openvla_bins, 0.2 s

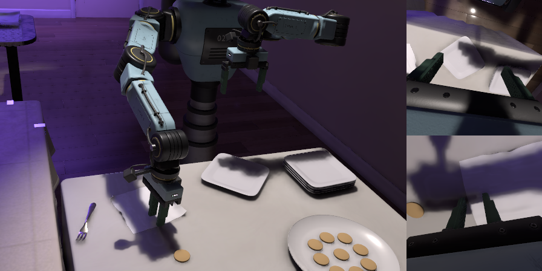R -117 203 1064, -19 86 47, -56 -48 67, 31. L 115 -142 1274, -11 86 49, 93 -9 37, 110. Camera 737, 11 -86 -49

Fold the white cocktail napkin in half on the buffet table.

127 137 132 128 128 128 73 128 128 128 128 128 128 255
